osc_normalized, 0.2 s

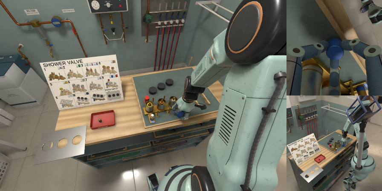R 320 -134 40, -1 0 -100, -39 92 0, 25, tips 0 -20 146, 19 11 146, -18 11 146. Base. Head -17 52. Camera 44 188 669, 59 -18 -78, -30 -96 0

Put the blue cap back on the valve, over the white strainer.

[0.000, 0.000, 0.000, 0.000, 0.000, 0.000, 0.85, 0.000, 0.000, 0.000, 0.000, 0.000, 0.000, -0.006, 0.003, 0.006, 0.000, 0.000, 0.000, 0.000, 0.000]
